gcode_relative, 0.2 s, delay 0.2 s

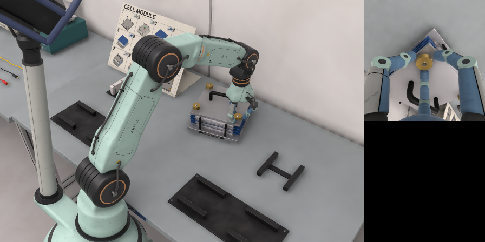R 503 -97 94, 0 0 -100, -57 82 0, 35, tips 0 -25 147, 23 13 146, -22 13 147. Base. Camera -404 -634 991, 56 50 -66, 65 -76 -2

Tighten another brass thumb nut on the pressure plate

G91 G1 X0.0 Y0.0 Z0.0 A0.0 B0.0 C0.0 S21.6
M100 (thumb) 0.0 0.5 -0.4
M100 (index) -3.1 -1.6 0.0
M100 (middle) 3.3 -0.8 0.1
